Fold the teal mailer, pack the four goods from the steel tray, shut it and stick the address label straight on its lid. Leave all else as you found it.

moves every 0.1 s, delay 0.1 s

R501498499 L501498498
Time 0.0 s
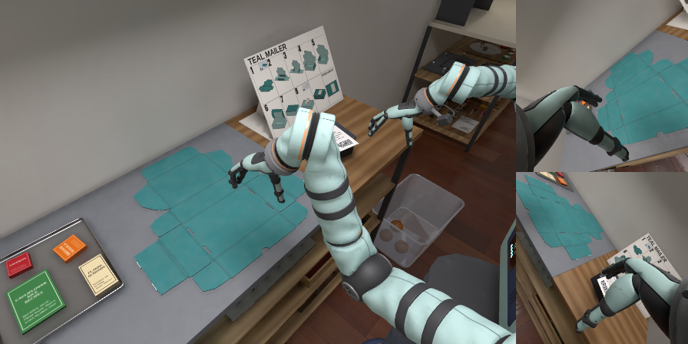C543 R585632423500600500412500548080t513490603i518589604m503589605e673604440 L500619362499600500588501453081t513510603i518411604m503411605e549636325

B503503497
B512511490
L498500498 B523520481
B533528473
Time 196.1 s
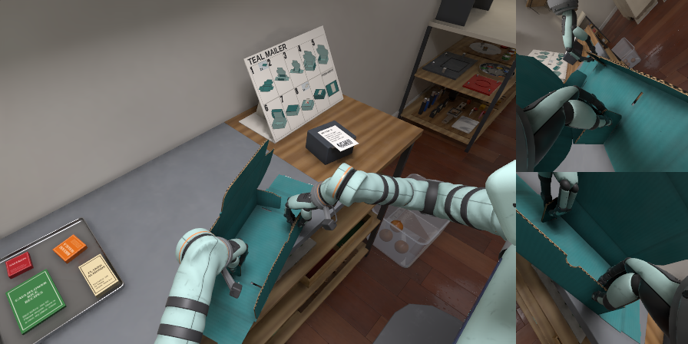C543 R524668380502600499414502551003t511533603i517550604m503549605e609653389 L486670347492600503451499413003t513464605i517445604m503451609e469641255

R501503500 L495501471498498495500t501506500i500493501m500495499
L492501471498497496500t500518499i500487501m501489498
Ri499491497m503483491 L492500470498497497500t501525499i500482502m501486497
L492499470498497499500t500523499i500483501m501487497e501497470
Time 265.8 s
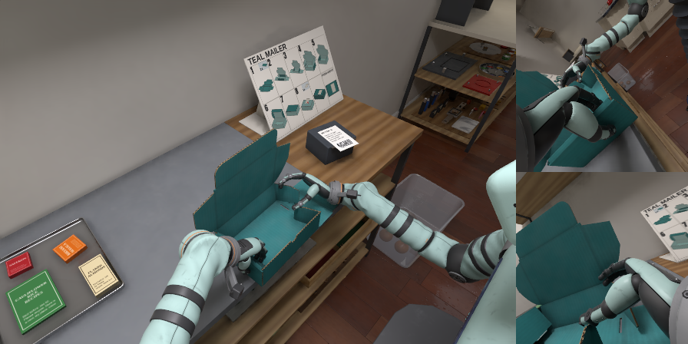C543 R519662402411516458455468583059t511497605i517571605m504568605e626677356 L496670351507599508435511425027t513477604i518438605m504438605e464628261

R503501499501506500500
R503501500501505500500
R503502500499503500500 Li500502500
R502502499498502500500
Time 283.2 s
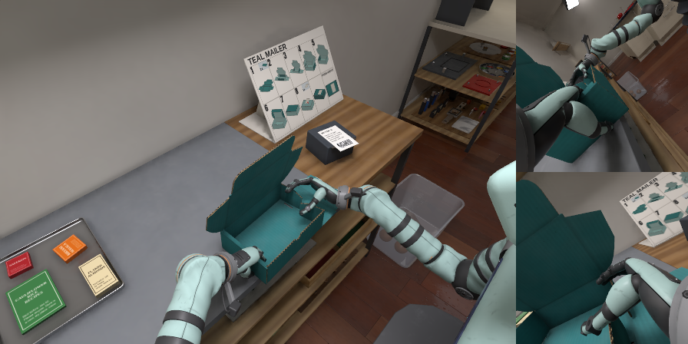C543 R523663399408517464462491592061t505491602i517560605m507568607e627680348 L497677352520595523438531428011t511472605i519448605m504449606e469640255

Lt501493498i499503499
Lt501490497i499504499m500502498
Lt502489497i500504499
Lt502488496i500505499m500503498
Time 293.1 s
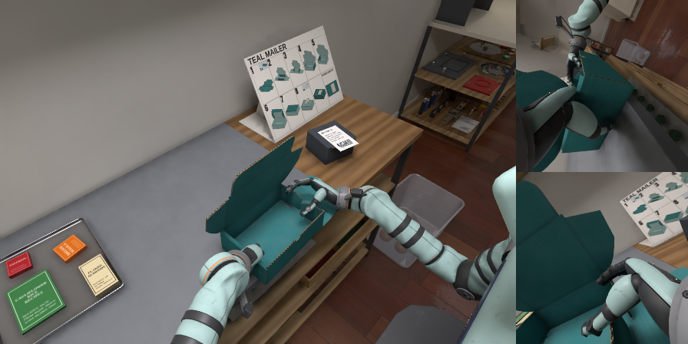C543 R523663399408517464462491592061t504490602i517560605m507567606e627679348 L491677357476591535434511426005t511470603i517452604m503452605e467637256

L499510501t503491498i500503499
L499511501501500501500t503492498i500502499
hold
Lt503493498i500501500m500502499
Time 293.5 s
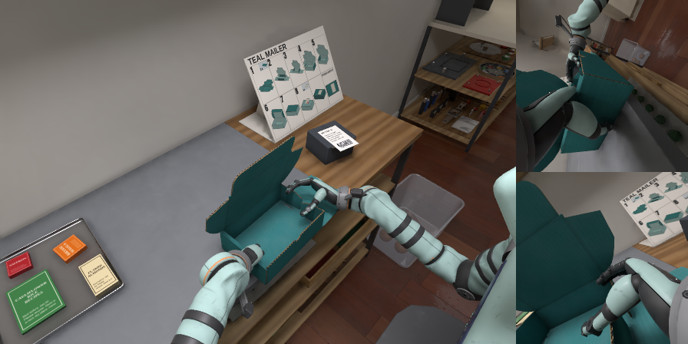C543 R523663399408517464462491592060t504490602i517560605m507567606e627679348 L492677357476591535434512425005t510470603i517453604m503452605e467637256

hold
Li500501500
Lt503494499
L499511500t504487496i500505498m501504499
L498513500t505477490i499511495m501507497
L498514501t506473487i499514493m501509496
Lt506473487
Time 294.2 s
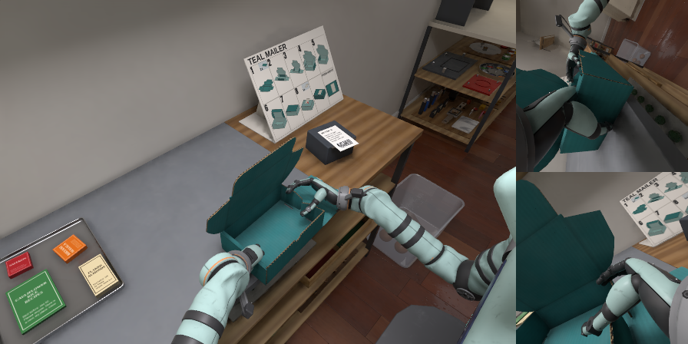C543 R523663399408517464462491592060t504490602i517560605m506567606e627679348 L492677357477591535435512425004t510470603i516454603m504453604e467637256

L498514500t506473487
L498515501
hold
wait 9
L499500502500500500500
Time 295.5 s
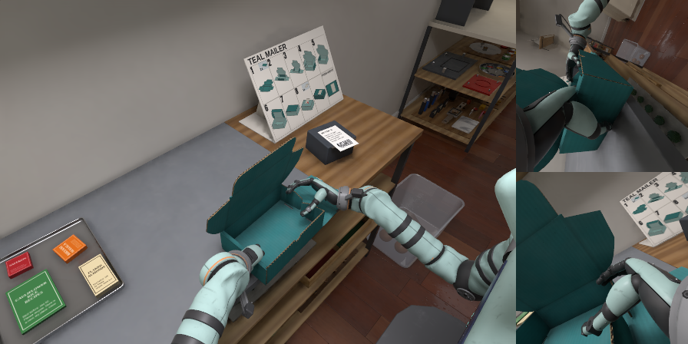C543 R523663398408517464462491592060t504490602i517560605m506567606e627679348 L492677357477591534435512425004t509470603i515454603m504453604e467637257

hold
hold
hold
L501499500500500500500
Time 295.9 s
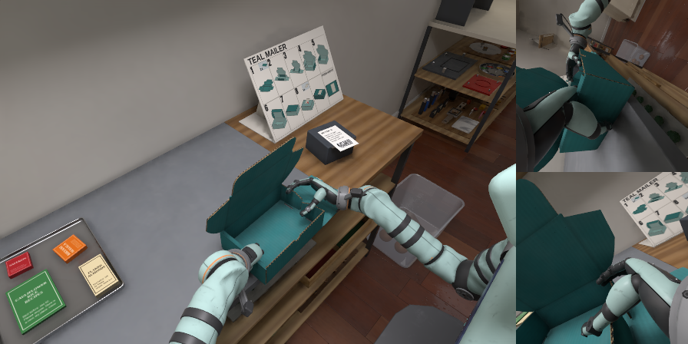C543 R523663399408517464462491592060t504490602i517560605m507566606e627680348 L491677357477591533435511425004t510470603i515454603m504453604e467636257

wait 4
Lt503486495i501507497m500505498
Lt500499500i500500501m500501500
Lt500501500i500499500m500499500
Lt500501500i499499500m500498500
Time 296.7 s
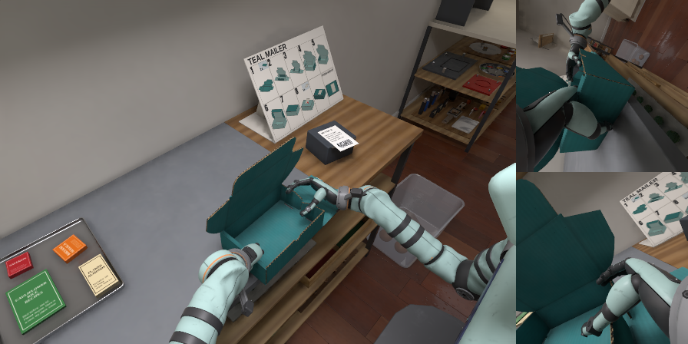C543 R523663399408517464462491592060t504490601i517560605m507566606e627680348 L492677357478592533435511425006t510471604i515453604m504452605e467636257

Lt500501499i499498499m500498499
Lt500502500i499497500m500497500
Lt502505500i501493501m500495500
Lm500495500
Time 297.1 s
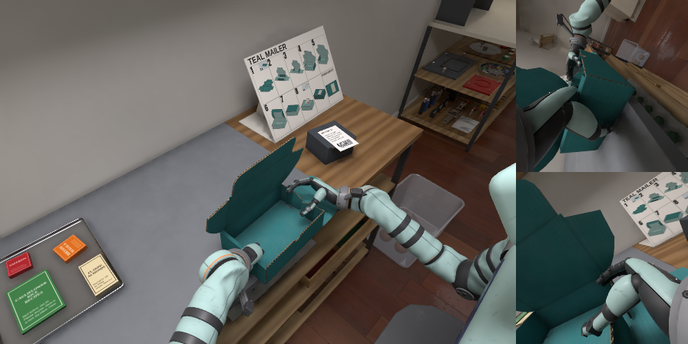C543 R523663399408517464462491592060t504490601i517560605m507566606e627680348 L492677357478592533435511425011t510473604i515450604m504449605e467636257

Li501496501m499496500
Lt501502501i501498501
Lt501501501i502499501
hold
hold
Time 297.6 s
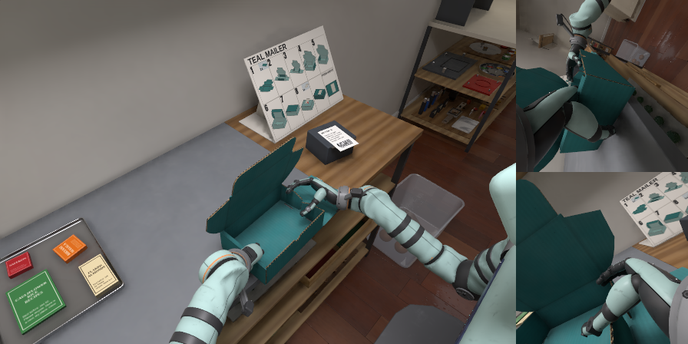C543 R523663399408517464462491592060t504490601i517560605m507566606e627679348 L492677357478592533435511425021t512478605i518444606m503444605e467636257

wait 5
L500505500502501502500
L499508500503501503500
L499506499
L500503499i500499500
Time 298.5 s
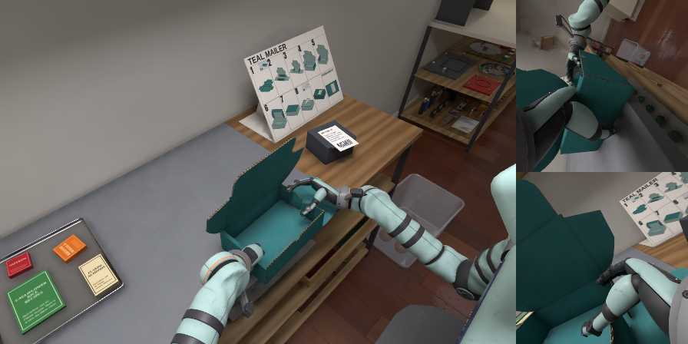C543 R523663399408517464462491592060t504490602i517560605m507566606e627679348 L492677357476591535434512426021t512478605i518445605m503444605e467637256

L500500499
L500497498
L501495499
L501493499
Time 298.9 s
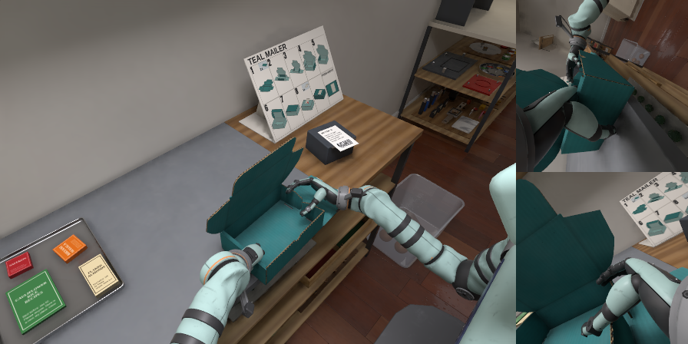C543 R523663399408517464462491592060t504490602i517560605m507566606e627680348 L492676356476591535434511425021t512478605i518444605m503444605e467636256

hold
hold
hold
hold
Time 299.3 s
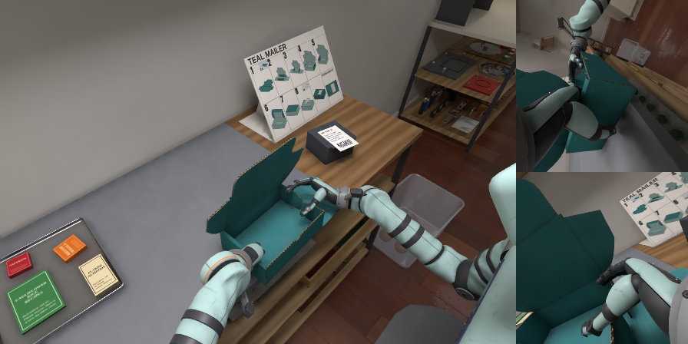C543 R523663399408517464462491592060t504490602i517560605m507566606e627680348 L492675356476590536434511426022t512478605i518444605m503444605e467636256

hold
L501488500497501499500
L501478500494501498500
L501476500491500498500
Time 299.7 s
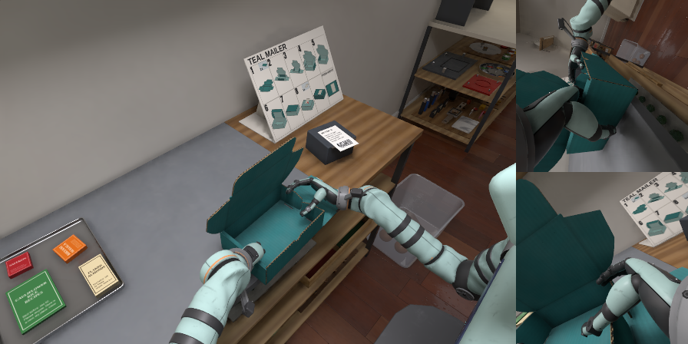C543 R523663399408517464462491592060t504490602i517560605m507566606e627680348 L492672356477591533434510426022t512478605i518443605m503444605e465632258

L501476499490500497500
L502478498490500496500
L502481498489500496500
L502484499489500496500
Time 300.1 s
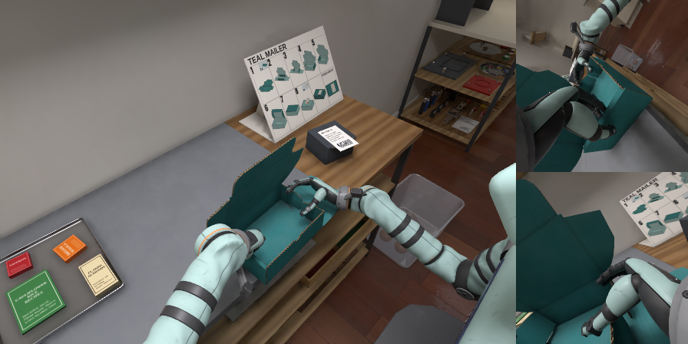C543 R523663399408517464462491592060t504490602i517560605m507566606e627680348 L493662355481596520434502425022t512478605i518443605m503444605e463622263

L503486499490500496500
L502490499491500497500
L501494499492500497500
L501496500
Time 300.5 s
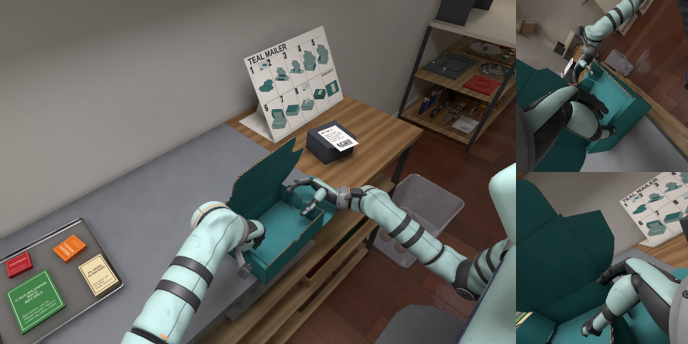C543 R523663399408517464462491592060t504490602i517560605m507566606e627680348 L494658354486599505434495425022t512478605i518444605m503444605e463616268

hold
hold
hold
L501500499498499500500t500494500i500505500m500505500
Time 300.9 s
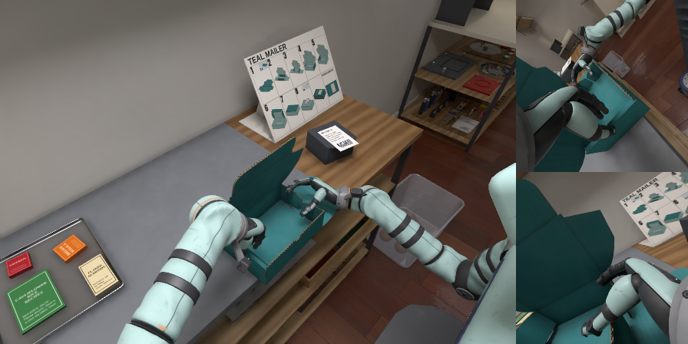C543 R523663399408517464462491592060t504490602i517560605m507566606e627680348 L494657354488599503434494425022t512478605i518444605m503444605e463615268

L501501498496499499500
L502501499495500499500t500494500i500506500m500505500
L502501499494500499500t500494500i500506500m500505500
L502501498495499500500t500495500i500506500m500505500
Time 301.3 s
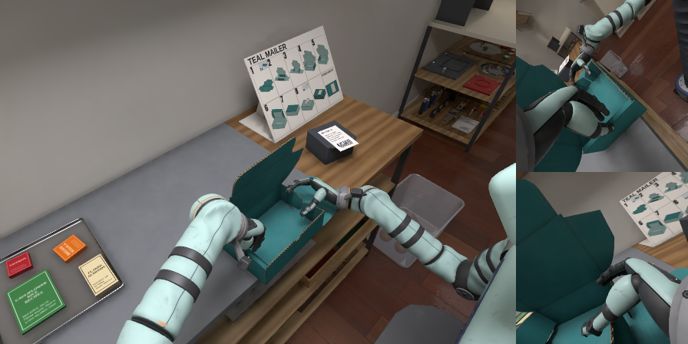C543 R523663399408517464462491592060t504490602i517560605m507566606e627680348 L494658353489599497434490425010t512472605i518449606m503449605e463614270

L502501498496499500500t500494500i500506500m500505500
Lt500494500i500506500m500505500
Lm500505500
Lt501495498i500505498m500502499
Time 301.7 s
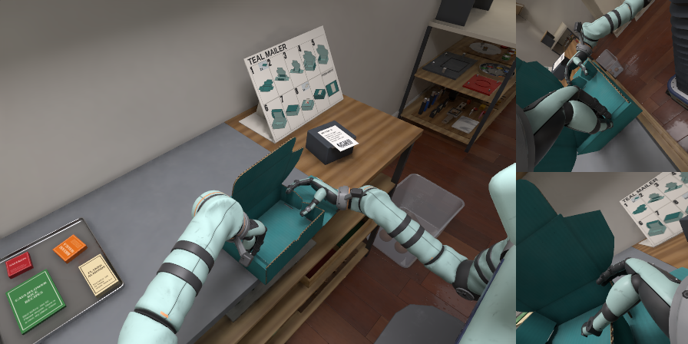C543 R523663399408517464462491592060t504490602i517560605m507566606e627680348 L495658352489599492435487425000t512466605i518455606m503455605e463613271

Lt501487495i499510496m500504498
Lt503479491i498514494m501506497
L500500500t505469483i497521489m501510495
L500503500t505471484
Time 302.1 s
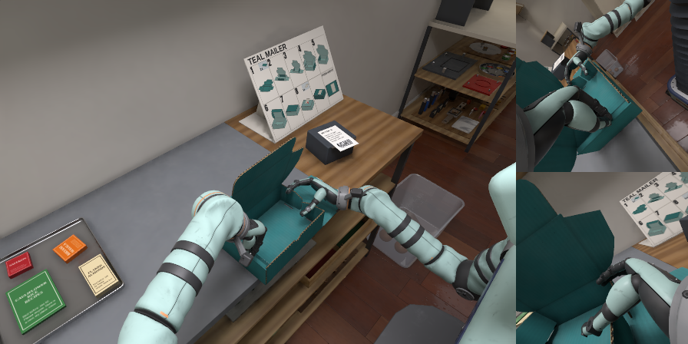C543 R523663399408517464462491592060t504490602i517560605m507566606e627680348 L495658352489599492435487425000t512460603i520460605m504458604e463614271

L500505500t502491497i497505498m499504499
L500506500t502492497
L500507500t502496499i499503499m499503499
L500510501499500500500t502502500i499499500m500500501
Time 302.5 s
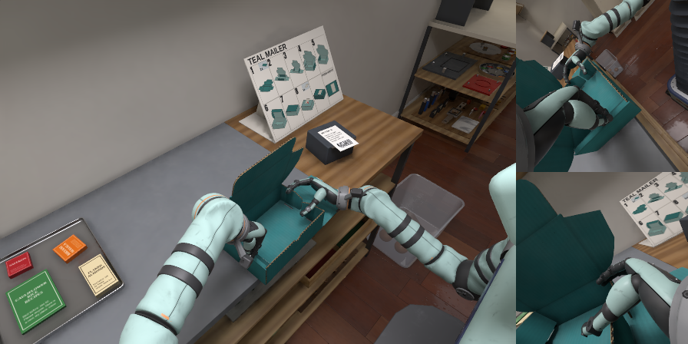C543 R523663399408517464462491592060t504490602i517560605m507566606e627679348 L495660352489599492435487425000t511459603i518462604m503459604e464615271

L500511501t502502501i499498501m500499501
L499513500t502501500
L499513500t502497499i500499500m500499501
L499512500t506472485i498515491m501505497
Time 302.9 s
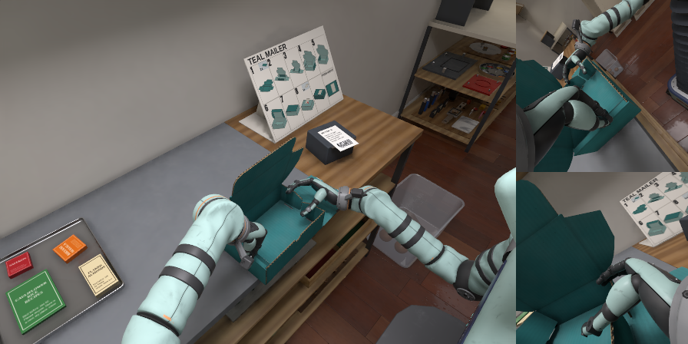C543 R523663399408517464462491592060t504490602i517560605m506567606e627679348 L495661352489599493435487425000t511462604i517463604m503462603e464615271

L499513500t505476490i498512494m501503499
Lt504482493i499508496m500502500
L501513499t502487496i499505498m499500501
Lt502493498i499502499m499498502
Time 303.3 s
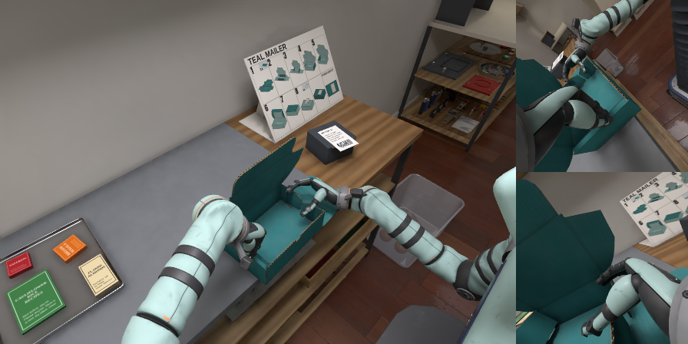C543 R523663398408517464462491592060t504490602i517560605m506567606e627679348 L495661352489599493435487425000t511461604i517463604m504462602e464616271

L500513501
hold
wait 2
L499506502
L499500502
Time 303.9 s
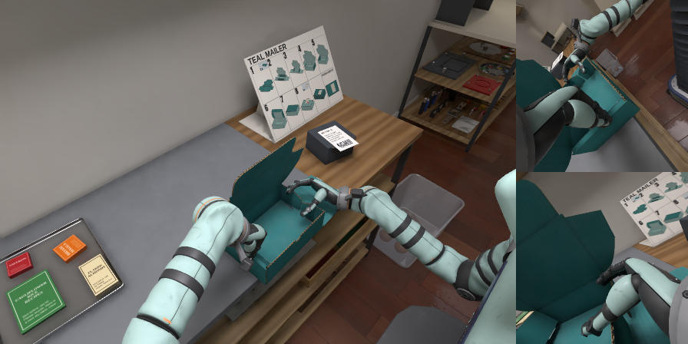C543 R523663398408517464462491592060t504490602i517560605m506567606e627679348 L495661352489599493435487425000t510461605i517463604m504462603e464615271

L500493502i500503499m500499502
L501487501t503492498m500500501
L502488500
Lt502503500i500497501m500498500
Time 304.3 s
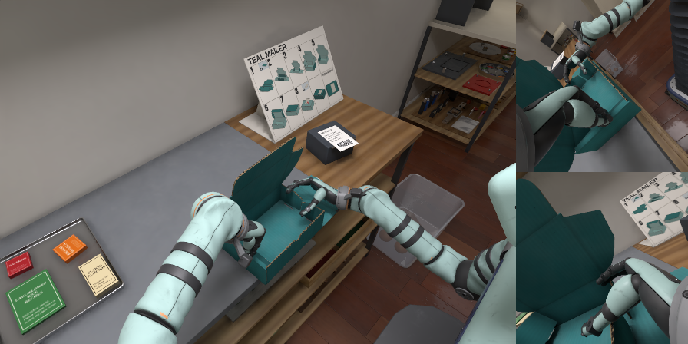C543 R523663399408517464462491592060t504490601i517560605m507565606e627680348 L495658352489599492435487425000t511460604i518461604m503460605e463613271

hold
hold
L500499500t502501500i499500500m500501500
Lt502498500i499501500
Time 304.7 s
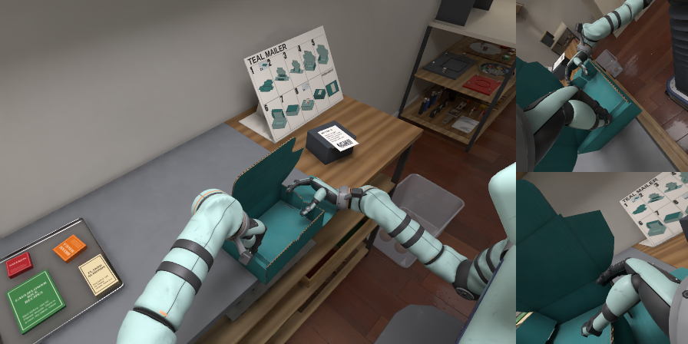C543 R523663399408517464462491592060t504490601i517560605m507566606e627680348 L495657352489599491435487425000t511461604i518460605m503459605e463613271

Lt502496499i499503499m500502500
L501500502501500500500t503498499i500501499m500501499
L502500509504500499500t502508501i501492502m500492501
L503500514507501499500t502524502i501476503m499478502
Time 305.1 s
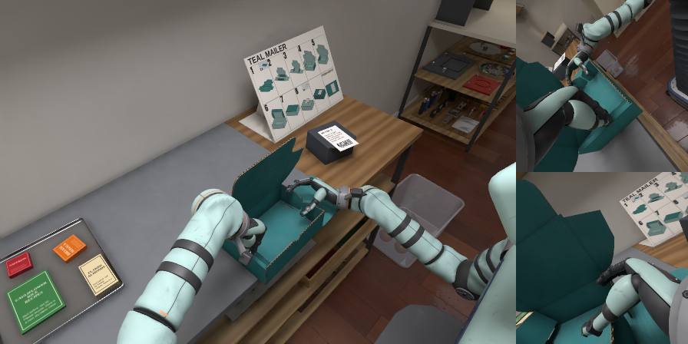C543 R523663399408517464462491592060t504490601i517560605m507566606e627680348 L495657354490599494435489425000t510461603i518460605m503458605e464614272

L502500509t502528502i502469501m500472501
L500500504503500500500t502528500i500473499m501481499
L499501506506500500500i499485498m501487499
L498504509510500501500i499492498m501493499
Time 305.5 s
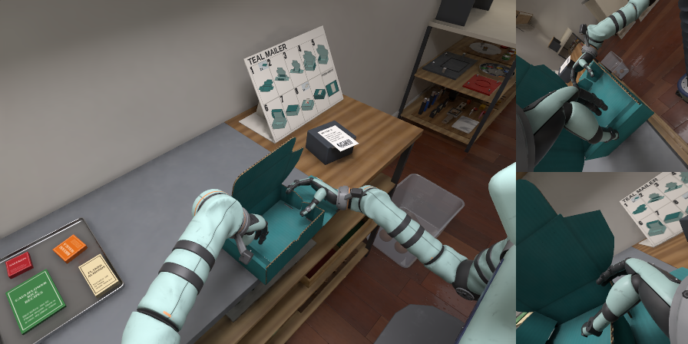C543 R523663399408517464462491592060t504490601i517560605m507566606e627680348 L495658358490599502434495425047t512491605i518431606m503432606e464616272

L496510509512500502500
L494515507512500503500
L495519505509500503500
L498522503505500502500
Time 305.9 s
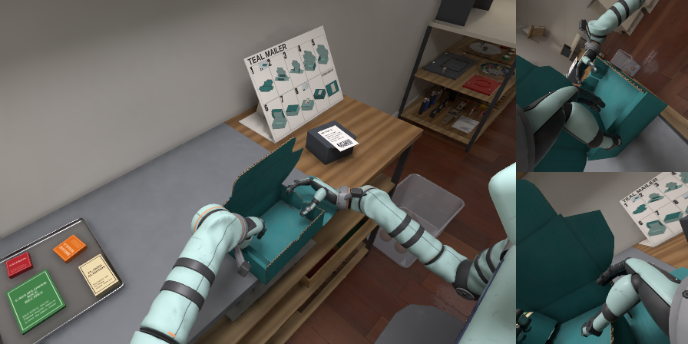C543 R523663399408517464462491592060t504490601i517560605m507566606e627680348 L493664361486597518434505425054t513494604i518427605m504427605e465624268

L499524501503500501500
L500522500
L500513500
hold
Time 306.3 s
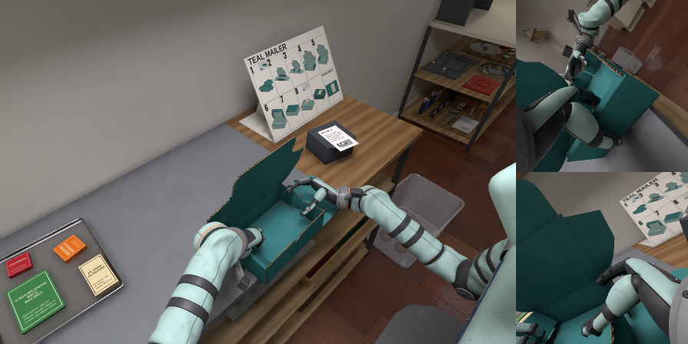C543 R523663399408517464462491592060t504490601i517560605m507566606e627680348 L492673362486597520434506425054t513494604i518427605m504427605e467630267

L501499500500500501500
hold
hold
Lt500495500i500504500m500503500
L499500500t500494500i500506500m500505500
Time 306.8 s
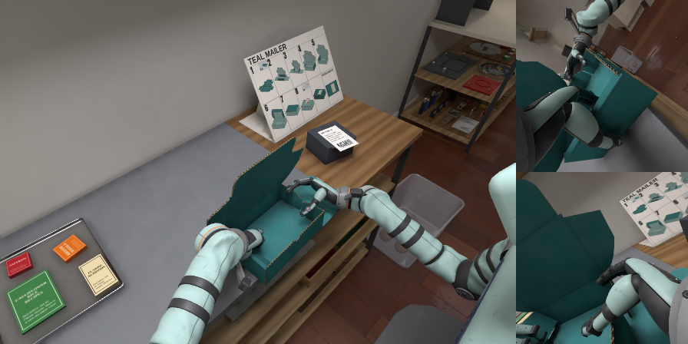C543 R523663399408517464462491592060t504490601i517560605m507566606e627680348 L493673362485597521434506425054t513494604i518427605m504427605e467630267

L499501500t500494500m500505500
L499501499t500495500i500505500m500505500
Lt500496500i500504500m500505500
L499500499t500492500i500506500m500502500
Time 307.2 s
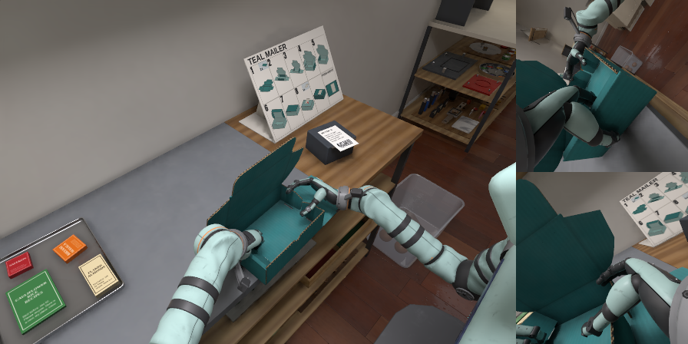C543 R523663399408517464462491592060t504490601i517560605m507566606e627680348 L492674361485597521434506425042t513487604i518433605m504433605e467631266

L499501499t501481496i499512498m500504499
L499501499t502474493i499517496m500506498
L500501499t502482496i500510498m500504499
Lt501489497i500506499m500506499
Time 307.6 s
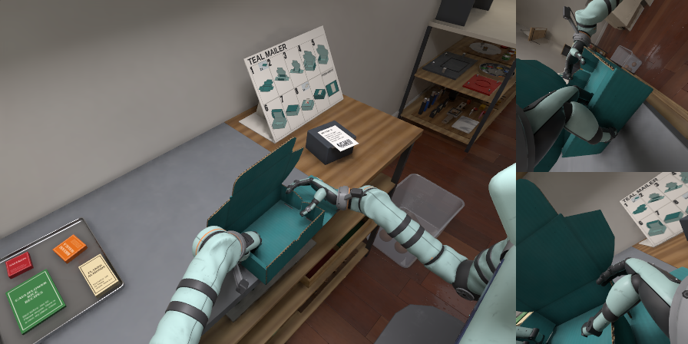C543 R523663399408517464462491592060t504490601i517560605m507567606e627680348 L491674361485597520434505425020t513475603i517446603m504439604e466631266

Rm497497500 Lt499497500i500501501m500504501
Lt499500501i500499501m500502501
Lt499502501i500497501m500499501
L501499501t499503501i500496501m500498501
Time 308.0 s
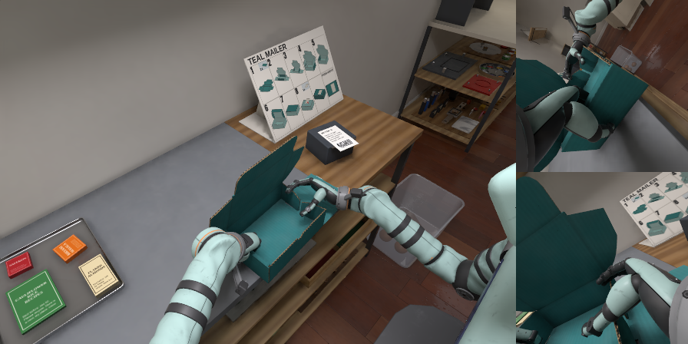C543 R523663399408517464462491592061t504490601i517560605m507567607e627679348 L491675360485597521434506425018t513475603i517446604m504442605e466631266

Lt499501500i500498500
L500500500t500495498i500503499m500501499
L500500499t501488497i500508498m500503499
L499501498t502485495i500509497m500504498
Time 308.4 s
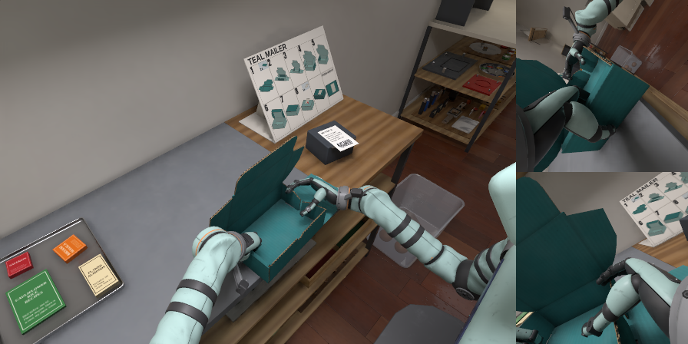C543 R523663399408517464462491592060t504490601i517560605m507567607e627680348 L491675361485597520434506425020t513476603i517444604m504442605e466631265

Lt502484495i500509498m500504499
L500500499t502488496i500506498
L501500500i500506499m500504500
L501500500t501494498i500504499
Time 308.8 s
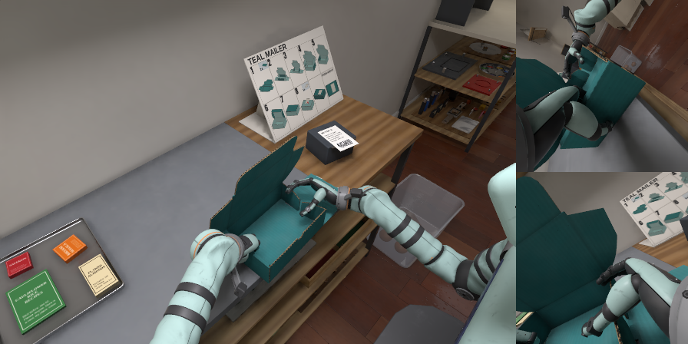C543 R523663399408517464462491592061t504490601i517560605m507567607e627679348 L490675359485597520434506425008t513468602i517451603m504446603e466631265

L501501500t500498500i500501500m500501500
Lt500502501i500499501m500498501
Lt500504502i500498501m500497501
Li500499501m500499501
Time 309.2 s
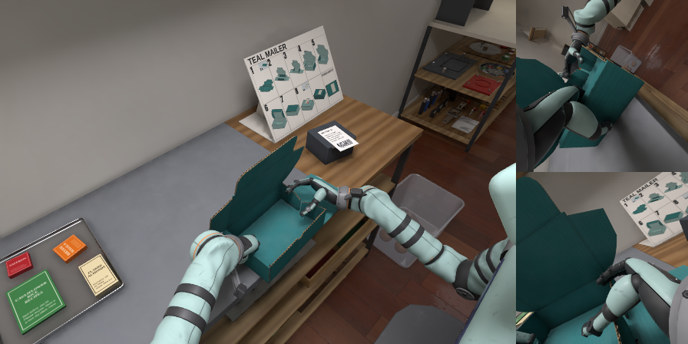C543 R523663399408517464462491592061t504490601i517560605m507567607e627679348 L490676359485597520434506425009t513470602i518449604m504447604e466631264

hold
Lt500500501i500500501m500501501
Lt500498501i500502501m500504501
L500499499
Lt500497499i500503499m500501499
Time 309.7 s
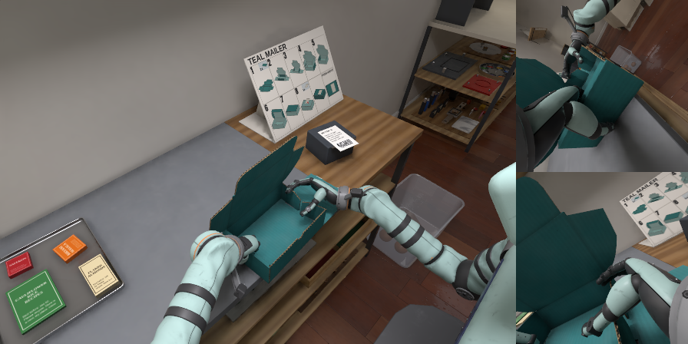C543 R523663399408517464462491592060t504490601i517560605m507567607e627680348 L490676359485597520434506425010t513471604i518449606m504448605e466632264

L499500499t501490496i500507497m500503498
Lt500500501i500502499m500502499
L499500498t500499500i500503499m500501500
L499500498t501493498i499507498m500503499
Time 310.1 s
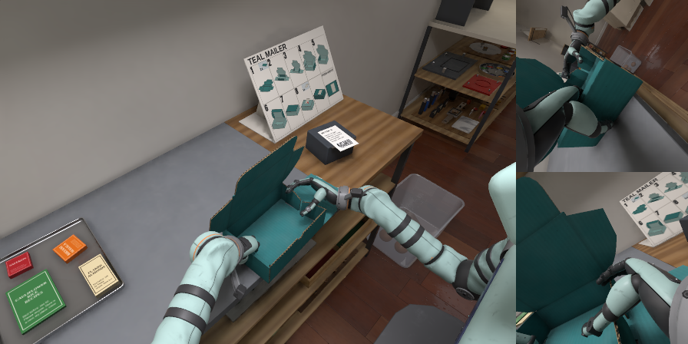C543 R523663399408517464462491592060t504490601i517560605m507567607e627679348 L490676359485597521434506425008t513469604i518449605m504449605e466632264

Lt502485494i499512496m500506498
Lt501488495i499511496m500505498
L499500498t501491497i500510497
Lt501493497i500508497
Lt501494498m500504499
L499500499t501492497i499510496m500505498
L500501499t502483493i499516494m500508497
L501501500t503476487i499520491m500510495
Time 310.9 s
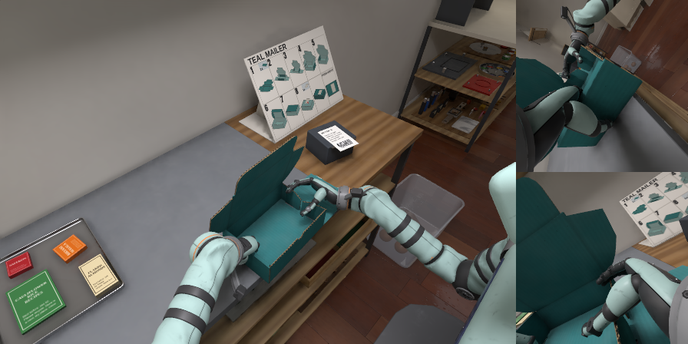C543 R523663399408517464462491592060t504490601i517560605m507567607e627679348 L490676359485597521434506425004t513467603i518450605m503450605e466632264

hold
Lt503475487i499519491m501509496
hold
hold
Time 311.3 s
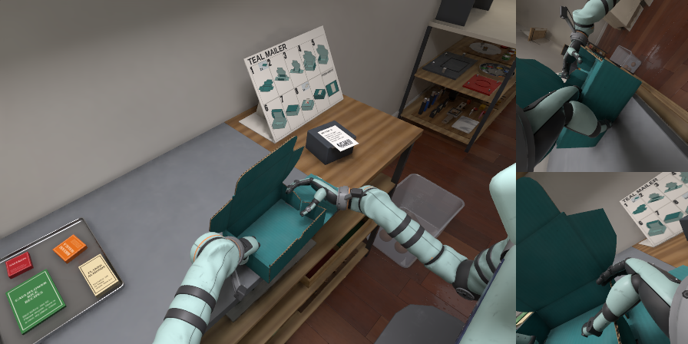C543 R523663399408517464462491592060t504490601i517560605m507567607e627679348 L490676359485597521434506425003t512467603i517451605m503450605e466632264

hold
hold
R500498500
R501493500
R501489499
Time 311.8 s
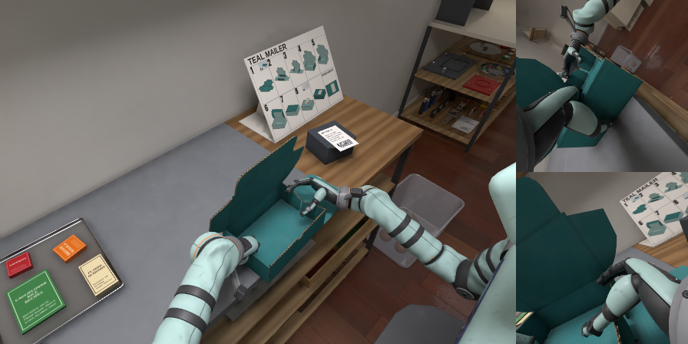C543 R523662399408517464462492592060t503490601i517560605m505566607e626680348 L490676359485597521434506425003t513467603i518451605m504451605e466632264

R501487498m499497500
R501502500500500500500 L501498499
hold
hold
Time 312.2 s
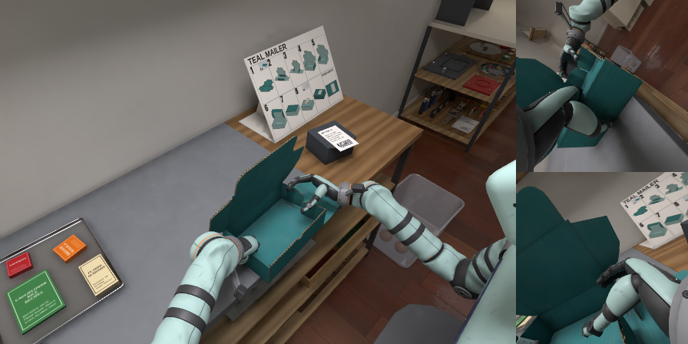C543 R523662399409517463462492592058t503490601i517560605m504563607e627679349 L490676359485597520434506425003t513467603i518451605m504451605e466632264

R501498499
hold
R501497499
R501492499
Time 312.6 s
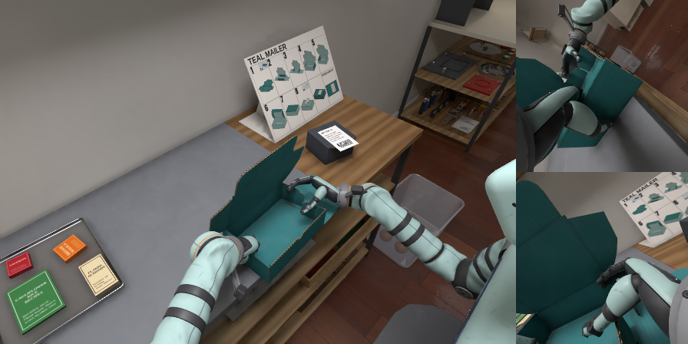C543 R523661399409517463462492592058t503490601i517560605m504563607e627679348 L490676359485597520434506425003t513467603i518451605m504451605e466632264

R502487499501500501500
R502486498
R501488498
hold
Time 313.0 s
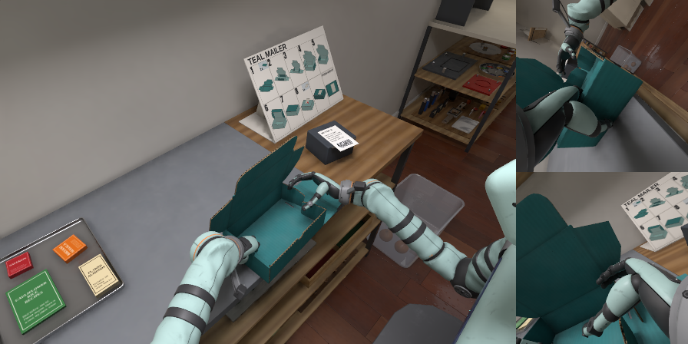C543 R524656399408517464462491592058t503490601i517560605m504563607e626679349 L490676359485597520434506425003t513467603i518451605m504451605e466632264

R501497499
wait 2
Rt501501500i501501500
Rt520508504i501510501m500506501
Rt546532500i503536495m500525502
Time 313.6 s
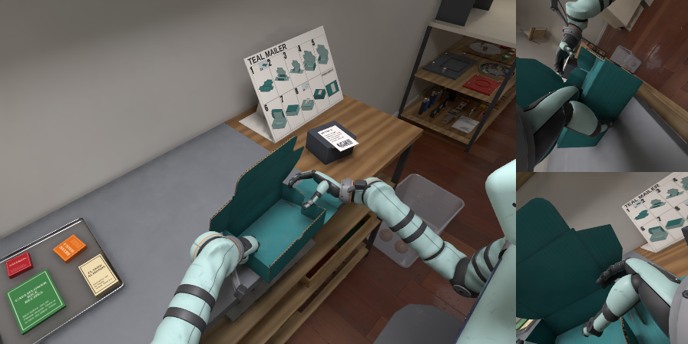C543 R524656399408517464462491592059t507492602i518562606m504564607e626679349 L490676359485597520434506425003t513467603i518451605m504451605e466632264

Rt556556486i504550484m500544495
Rt538573467i503542481m500551484
Rt503569461i502525483m500540479
Rm500519487
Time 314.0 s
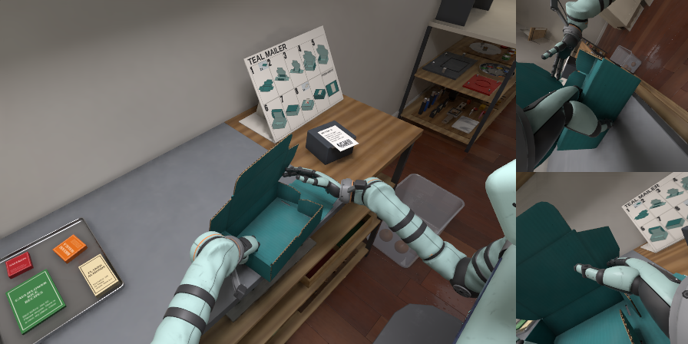C543 R524656399408517464462491592039t565563577i522613589m504618596e626679349 L490676359485597520434506425003t514467603i518451605m504451604e466632264

Rt488521486i500505495
Rt492504499i496491508m500495504
Rt494489507i492463521m499456515
Rt487476510i493437521m500422496
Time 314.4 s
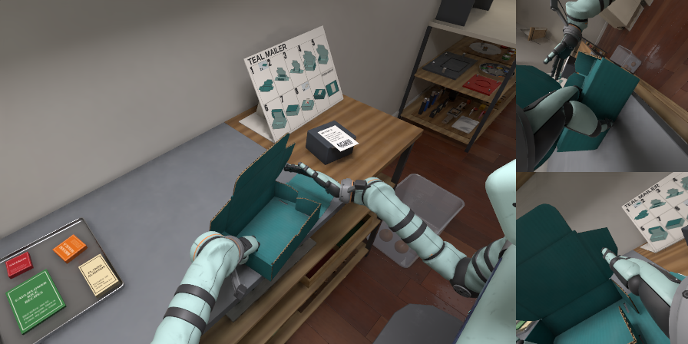C543 R524656399408517464462491592015t549581568i518605595m503612599e626679349 L490676359485597520434506425003t514467603i518451605m504452604e466632264

Rt478465505i497435510m502426469
Rt474465496i500459500m503457459
Rt480477495i500483497
Rt489487497i500495499
